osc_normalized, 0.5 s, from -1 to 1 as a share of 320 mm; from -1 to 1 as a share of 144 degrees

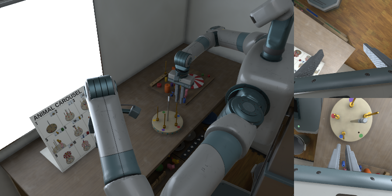R 435 -176 882, 0 0 -100, 100 -4 0, 16. L 384 482 1153, 0 0 -100, -55 83 0, 128. Base. Camera 19 877 1818, 39 -67 -63, -86 -50 -1

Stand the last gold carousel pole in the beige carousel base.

[0.226, -0.355, 0.054, 0.001, 0.000, 0.000, 0.69, -0.001, -0.003, 0.001, 0.000, 0.000, 0.000, -1.00, 0.000, 0.000, 0.000]
